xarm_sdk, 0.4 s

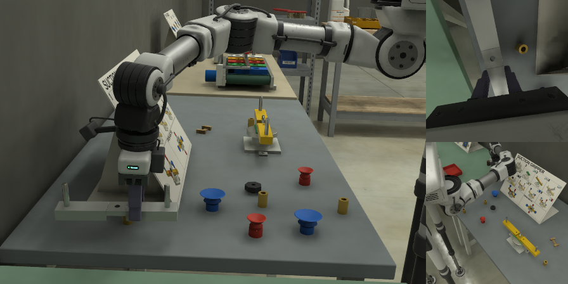R 617 483 66, 7 -8 -99, 38 -92 10, 32. Base. Camera 216 1177 452, 34 -89 -31, -93 -36 3
arm.set_servo_cartesian([616.5, 482.8, 66.3, 174.3, -2.2, 22.8])
arm.set_gripper_position(246)
base.move(0.0, 0.0, 0.0)

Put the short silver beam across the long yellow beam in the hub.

arm.set_servo_cartesian([617.0, 482.4, 73.2, 174.1, -2.4, 22.8])
arm.set_gripper_position(0)
